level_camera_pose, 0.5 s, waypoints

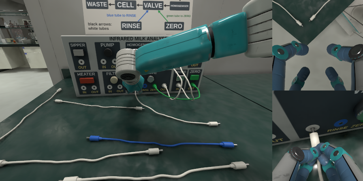R -3 218 472, 9 67 74, 65 52 -56, 0, tips 0 -1 121, 6 0 125, 0 8 122, -8 0 122. L -318 -56 137, 0 100 0, 100 0 8, 40, tips 0 27 123, 27 0 123, 0 -27 123, -27 0 123. Base. Head -5 26. Camera 278, 0 44 90, 100 0 0
R499554368509567574565552444000t500500500i500500500m500500500r500500500 L420486284500600500600500508040t500500500i500500500m500500500r500500500 B500500500 E500500

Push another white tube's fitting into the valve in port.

R499554369t500518486i466500470m500471476r529500476 L420486284500600500600500508041 E499500
